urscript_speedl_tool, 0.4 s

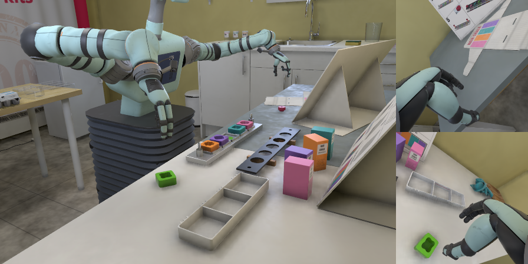R -91 243 717, 0 100 0, 35 0 -94, 58, tips 13 4 104, 18 75 105, 3 75 105. L 410 307 1675, -1 100 0, -82 -1 58, 33, tips 12 -8 104, 12 -71 105, 5 -36 62. Base. Camera 384, -2 33 94, 100 5 0

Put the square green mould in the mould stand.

speedl(in_tool([-0.012, -0.007, 0.147, 0.00, -0.01, 0.02]), a=5) # right
rq_move(72) # right
set_thumb([0.000, 0.000, 0.000]) # right
set_index([0.000, 0.000, 0.000]) # right
set_middle([0.000, 0.000, 0.000]) # right
speedl(in_tool([0.001, 0.000, 0.000, 0.00, 0.00, 0.00]), a=5) # left
rq_move(149) # left
set_thumb([0.000, 0.000, 0.000]) # left
set_index([0.000, 0.000, 0.000]) # left
set_middle([0.000, 0.000, 0.000]) # left
set_base([0.000, 0.000, 0.000])
